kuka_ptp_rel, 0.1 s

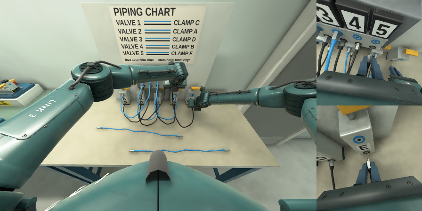R joints 87 34 -125 78 53 -34 76, 626 -237 45, 57 1 -82, -1 -100 -2, 11. L joints 91 -7 -103 56 64 -66 73, 628 -82 192, 58 1 -82, 0 -100 -1, 13. Torso joints 489. Base. Head 0 45. Camera 111 0 569, 71 0 -71, 0 -100 0

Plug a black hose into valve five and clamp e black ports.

R: PTP_REL {A1 -0.30, A2 -0.65, A3 0.03, A4 -1.46, A5 1.07, A6 0.55, A7 -1.04}
R: GRIP(0.0)
L: PTP_REL {A1 -0.63, A2 -1.33, A3 0.15, A4 -2.99, A5 0.24, A6 0.65, A7 -1.55}
L: GRIP(0.1)
